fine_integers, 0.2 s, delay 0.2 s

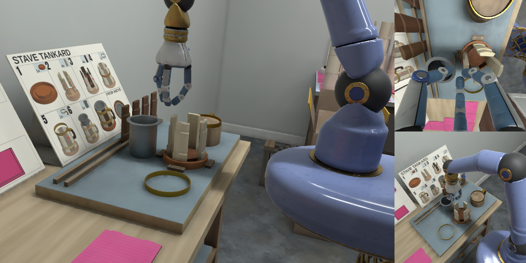R 504 -8 983, 3 0 -100, -89 46 -2, 16, tips 0 -25 146, 10 6 147, -10 5 147. Base. Camera 179 833 1220, 26 -91 -33, -95 -31 9
50393,-754,98286,-16179,26680,-228,1555,0,-2457,14626,993,601,14652,-979,532,14689,0,0,0

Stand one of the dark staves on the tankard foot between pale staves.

54916,-1559,98220,-4587,30928,-134,1610,0,-2494,14619,1019,624,14667,-1012,542,14704,-8,2,0
